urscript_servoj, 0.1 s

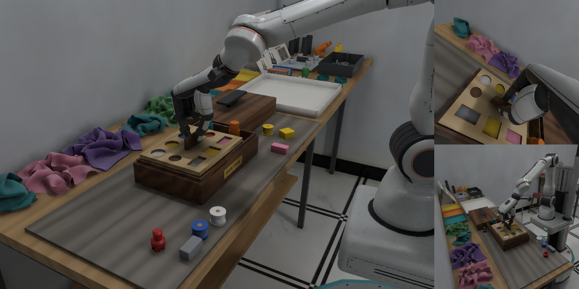R joints -15 -4 117 -34 39 28, 591 113 119, 2 -1 -100, 99 -11 2, 0, tips 21 51 176, 23 79 178, 9 64 90, -15 61 80, -31 59 72. Torso joints 355. Camera 150 904 536, 38 -81 -44, -90 -43 1
servoj([-0.2667, -0.0744, 2.0435, -0.5986, 0.6808, 0.4811])
rq_move(255)
set_thumb([0.021, 0.051, 0.176])
set_index([0.023, 0.079, 0.178])
set_middle([0.009, 0.064, 0.090])
set_ring([-0.015, 0.061, 0.080])
set_little([-0.031, 0.059, 0.072])
set_torso([0.355])

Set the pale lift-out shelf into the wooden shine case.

servoj([-0.2674, -0.0732, 2.0468, -0.6007, 0.6764, 0.4865])
set_thumb([0.024, 0.072, 0.168])
set_index([0.027, 0.059, 0.169])
set_middle([0.009, 0.064, 0.089])
set_ring([-0.015, 0.062, 0.079])
set_little([-0.030, 0.059, 0.073])
